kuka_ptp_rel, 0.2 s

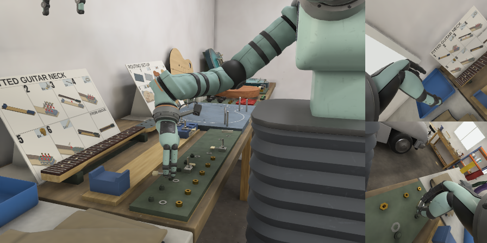R joints 49 2 -62 74 88 -74 -24, 322 162 51, 1 0 -100, -33 94 0, 15, tips 13 24 104, 17 51 106, 3 52 105. L joints 81 75 -56 107 103 -94 81, 508 255 400, 0 0 -100, -100 0 0, 47, tips 13 2 104, 12 -80 105, 5 -36 62. Torso joints 385. Base. Camera 77 774 329, 32 -92 -24, -94 -33 0

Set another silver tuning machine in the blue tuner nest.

R: PTP_REL {A1 0.54, A2 2.94, A3 0.72, A4 4.10, A5 1.37, A6 -1.72, A7 2.49}
R: GRIP(0.6)
L: GRIP(47.3)
